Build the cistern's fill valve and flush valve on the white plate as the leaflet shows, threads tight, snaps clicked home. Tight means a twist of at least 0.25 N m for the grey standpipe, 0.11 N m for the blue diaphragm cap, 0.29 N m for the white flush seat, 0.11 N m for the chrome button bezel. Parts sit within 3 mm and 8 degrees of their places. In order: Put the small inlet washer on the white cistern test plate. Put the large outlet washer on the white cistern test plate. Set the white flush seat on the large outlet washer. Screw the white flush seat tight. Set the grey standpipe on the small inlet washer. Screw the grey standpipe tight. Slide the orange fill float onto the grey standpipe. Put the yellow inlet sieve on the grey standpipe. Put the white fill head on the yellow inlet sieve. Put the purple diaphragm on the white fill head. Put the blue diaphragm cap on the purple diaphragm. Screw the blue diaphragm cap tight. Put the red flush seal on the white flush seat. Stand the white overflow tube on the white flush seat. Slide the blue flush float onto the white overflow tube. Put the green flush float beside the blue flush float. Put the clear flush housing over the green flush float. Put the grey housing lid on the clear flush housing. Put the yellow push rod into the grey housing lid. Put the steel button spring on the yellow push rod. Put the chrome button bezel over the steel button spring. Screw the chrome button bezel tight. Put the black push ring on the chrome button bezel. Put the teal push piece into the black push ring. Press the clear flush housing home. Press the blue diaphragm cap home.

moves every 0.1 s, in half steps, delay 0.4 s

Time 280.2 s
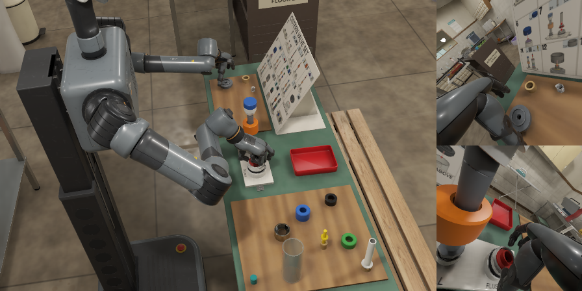C545 R511814541502600499598498481029t517514609i527575609m506544571r487540564e478744459 L484814668500600499460499408096t517513622i529394623m506393624r487459567e385761629

R532454455500508500500e508468463
R549462434500510500500e500468448
R560470419498512501500e495466440
R564474414500512503500e493464444
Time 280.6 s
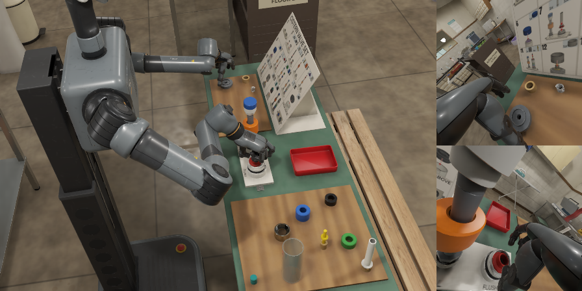C545 R512809541502600499598498480026t517517608i527575609m506544574r487540566e478743458 L484814668500600499460499408096t517513622i529394623m506393624r487459567e385761629

R565474418501514502500e490466448
R562476418500514500500e488466452
R561476416500512500500e488466455
R560476414500512500500e487464458
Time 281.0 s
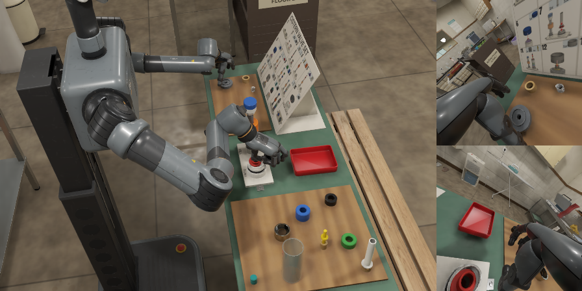C545 R524800523501600499596499471025t517518608i527575609m506544574r487540566e478734445 L484814668500600499460499408096t517513622i529394623m506393624r487459567e385761629

R561476416500512500500
R563476416500512500500
R562480418498514501500
R563478419500514500500
